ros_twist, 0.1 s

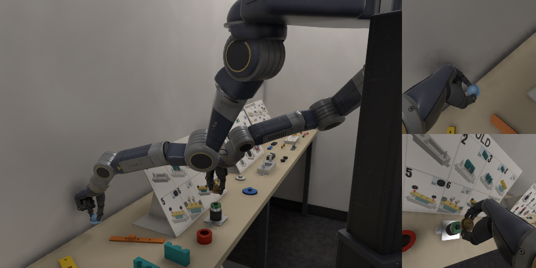R 451 164 127, 0 0 -100, 96 28 0, 32, tips 15 23 124, 24 69 125, 6 71 125, -10 42 56, -22 42 51. L 489 587 68, 0 0 -100, -80 -60 0, 12, tips 15 -28 124, 15 -65 125, 7 -45 63, -10 -43 57, -22 -42 52. Base. Camera -525 510 580, 93 -28 -23, -28 -96 0

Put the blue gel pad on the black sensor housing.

right_twist: {linear: {x: 0.103, y: -0.137, z: 0.037}, angular: {x: -0.01, y: 0.00, z: -0.13}}
right_gripper: {position: 0.017}
right_thumb: {thumb_x: 0.000, thumb_y: 0.000, thumb_z: 0.000}
right_index: {index_x: 0.000, index_y: 0.000, index_z: 0.000}
right_middle: {middle_x: 0.000, middle_y: 0.000, middle_z: 0.000}
right_ring: {ring_x: 0.000, ring_y: 0.000, ring_z: 0.000}
right_little: {little_x: 0.000, little_y: 0.000, little_z: 0.000}
left_twist: {linear: {x: -0.173, y: -0.025, z: 0.051}, angular: {x: 0.00, y: 0.00, z: 0.00}}
left_gripper: {position: 0.000}
left_thumb: {thumb_x: 0.000, thumb_y: 0.000, thumb_z: 0.000}
left_index: {index_x: 0.000, index_y: 0.000, index_z: 0.000}
left_middle: {middle_x: 0.000, middle_y: 0.000, middle_z: 0.000}
left_ring: {ring_x: 0.000, ring_y: 0.000, ring_z: 0.000}
left_little: {little_x: 0.000, little_y: 0.000, little_z: 0.000}
cmd_vel: {linear: {x: 0.000, y: 0.000}, angular: {z: 0.00}}
